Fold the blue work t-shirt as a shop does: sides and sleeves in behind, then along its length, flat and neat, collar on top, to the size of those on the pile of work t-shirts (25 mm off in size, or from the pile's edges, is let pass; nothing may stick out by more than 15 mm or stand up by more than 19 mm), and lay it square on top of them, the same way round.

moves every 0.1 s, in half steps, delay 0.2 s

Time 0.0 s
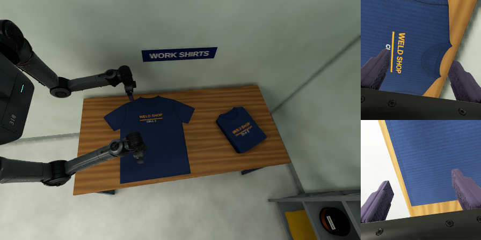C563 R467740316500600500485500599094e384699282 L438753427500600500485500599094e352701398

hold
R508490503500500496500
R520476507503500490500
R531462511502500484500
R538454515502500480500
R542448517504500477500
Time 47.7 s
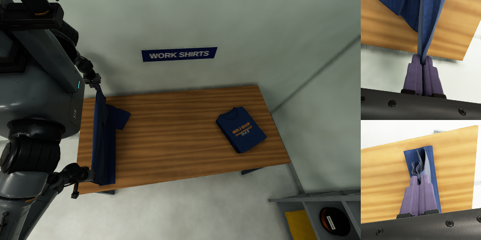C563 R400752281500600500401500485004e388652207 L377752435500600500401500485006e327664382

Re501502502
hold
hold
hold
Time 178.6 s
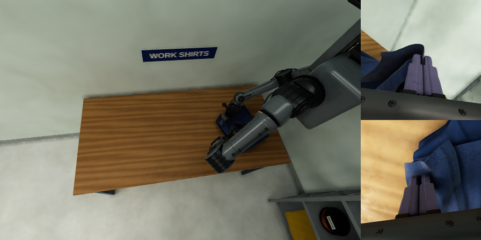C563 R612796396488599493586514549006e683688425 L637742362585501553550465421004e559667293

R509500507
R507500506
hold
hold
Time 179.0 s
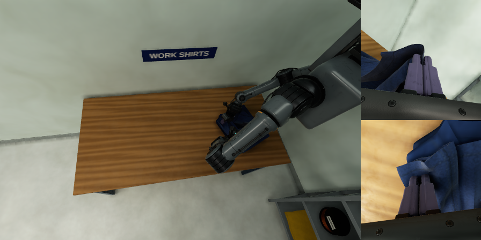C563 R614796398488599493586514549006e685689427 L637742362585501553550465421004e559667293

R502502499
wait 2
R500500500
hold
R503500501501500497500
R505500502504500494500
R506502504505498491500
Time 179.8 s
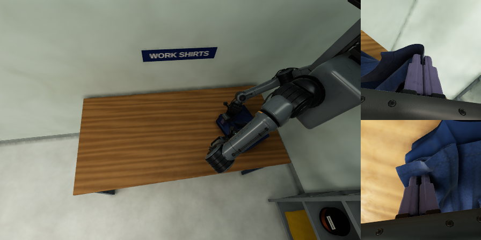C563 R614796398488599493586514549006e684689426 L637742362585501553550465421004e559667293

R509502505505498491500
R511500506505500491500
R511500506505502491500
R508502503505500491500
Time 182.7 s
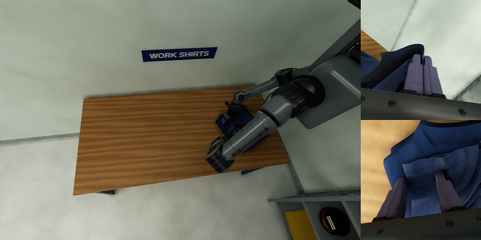C563 R621797402500600500587500550046e683688426 L637741362585501553550465421004e559667293

R511504506499500498505
hold
R509504505500500500506
R510504504
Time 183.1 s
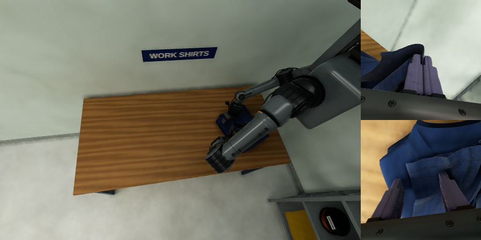C563 R622797402500600499587500550057e684688426 L637741362585501553550465421004e559667293

R511504506502500499505
R509504505
R509504505500500500500
hold
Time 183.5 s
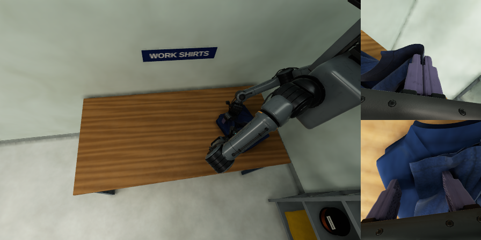C563 R623797403500600500587499550067e685689427 L637741362585501553550465421004e559667293

hold
R505504502
hold
hold
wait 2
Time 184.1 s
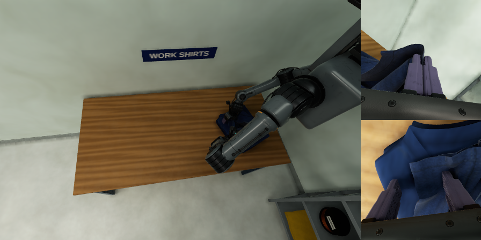C563 R624797403500600500587500550067e686689428 L637741362585501553550465421004e559667293

R502504499499500503500
R497502499497500503500
R495502498496500506500
R491502495495500509500
R488500492495500509500
R483500490495500509500
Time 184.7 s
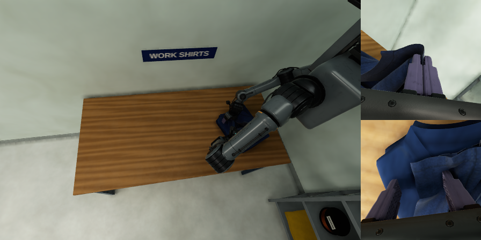C563 R623797403498600499586503550067e687689429 L638742363585501553550465421004e559667294

R482500488494500511500
R483500490494500511500
R483500490494500511500
R479500487492500512500
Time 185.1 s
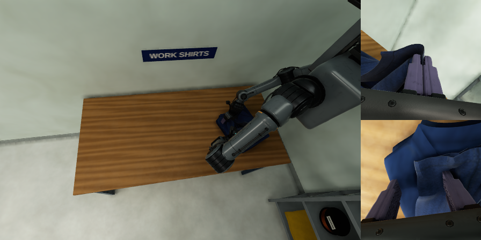C563 R621796401492600496586509550068e688689430 L637742363585501553550465421004e559667293

R481502486
R479504487
R477504486
R479504487
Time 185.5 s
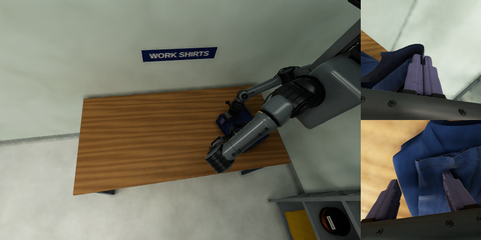C563 R618796400489599493586513550068e687689429 L638742363585501553550465421004e559667294

R482504488
R481504486
R482504488
R484506487
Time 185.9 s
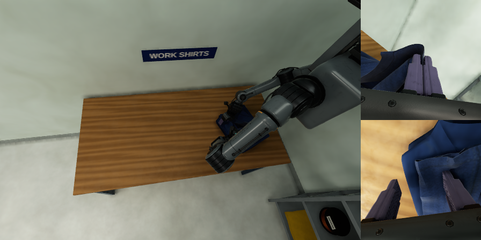C563 R615796398489599493586513550068e684688427 L638742363585501553550465421004e559667293

R485506489
R487504490
R490504491
hold
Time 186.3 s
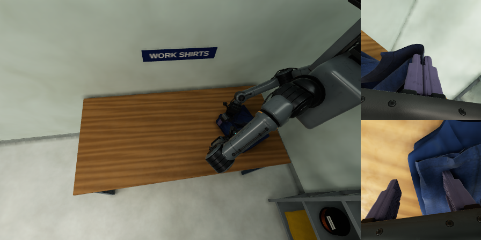C563 R612796397489599493586513550068e682688425 L638742363585501553550465421004e559667293

hold
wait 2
R493506492
R490504491
R485504489
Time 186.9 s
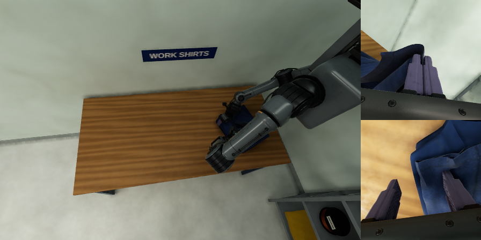C563 R612796397489599493586513550068e682688425 L638742363585501553550465421004e559667293

R485504489
R487504490
R490504491
hold
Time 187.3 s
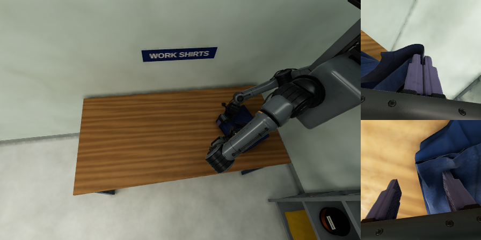C563 R610796396489599493586513550068e680688423 L638742363585501553550465421004e559667293

R493504492
hold
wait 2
R496490495498500505500
R497476497
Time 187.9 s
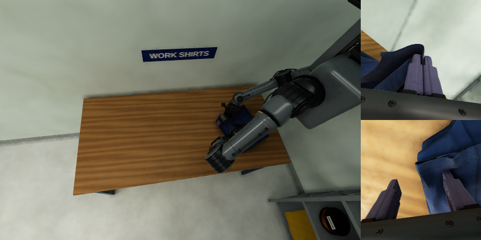C563 R609796395488599493586514550068e680687423 L638742363585501553550465421004e559667293

R499468503
R501462508499500503504
R502460510
R506464515499500498503
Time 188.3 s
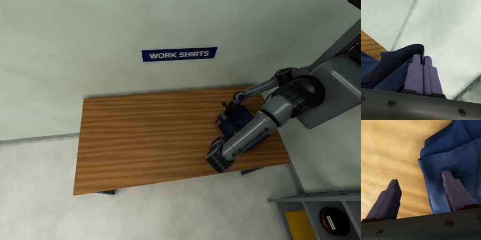C563 R609790395486599492585516550067e684688428 L637741362585501553550465421004e559667293

R508464520
R510462524501500497500
R515464531
R518468534501500497506
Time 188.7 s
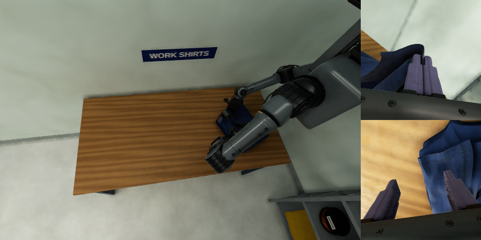C563 R611782399487599492585516550071e687687433 L637741362585501553550465421004e559667293

R521472537502500495500
R520474539502500495510
R519478540
R520484539503500497513
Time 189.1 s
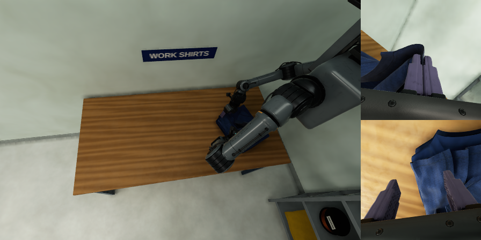C563 R615774407489599494586513550070e691685439 L637741362585501553550465421004e559667293

R521488535503500497500
R517492530501500497500
R509496518
hold
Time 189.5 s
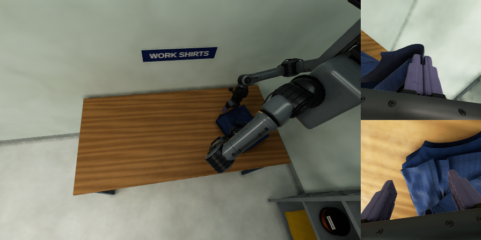C563 R619771415491599495586510550083e694684443 L637741362585501553550465421004e559667293

R500500500
hold
hold
hold
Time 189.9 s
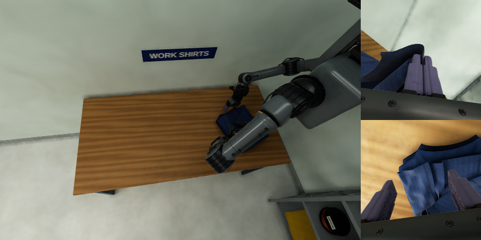C563 R620770417491600495586510550083e694683444 L637741362585501553550465421004e559667293

R504504494496502495503
R508506488492504490495
R510506483489506489500
R512506482488506487491
R516508481488506486500
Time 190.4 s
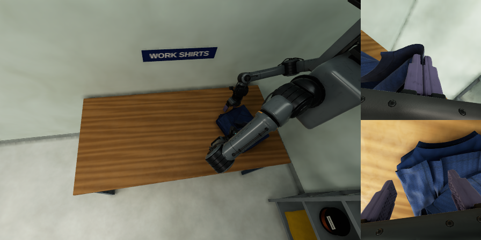C563 R621771415496600491587508548084e692684442 L637741362585501553550465421004e559667293

R514506477485508485491
R516508476484508483500
R518508475484508483496
R517508473482508483500
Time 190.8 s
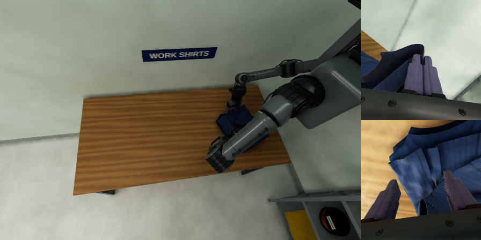C563 R624773410506598481591503542070e688684438 L637741362585501553550465421004e559667293

R517508473482510483496e469492489
R518508475482510483500e467486494
R516506476482508483496e465484493
R516506476484508483500e463484489
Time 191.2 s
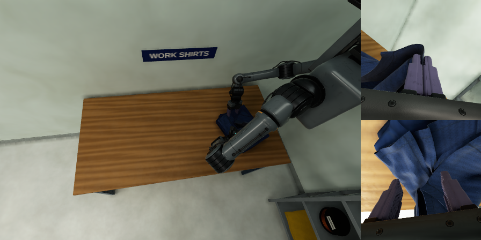C563 R628775404517593468593496536062e682682436 L637741362585501553550465421004e559667294

R514506477485506485500e464486487
R513506479486506486500e465486484
R512506482488506486495e466484479
R509504485489506489500
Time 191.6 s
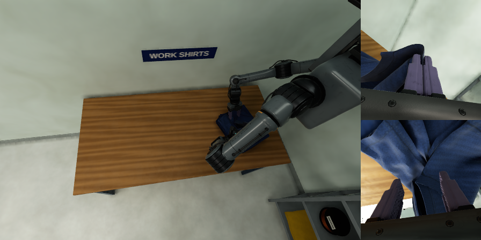C563 R632776399526586456594488532058e674679433 L637742362585501553550465421004e559667293

R506502489492504490500
R506502493495502493500
hold
hold
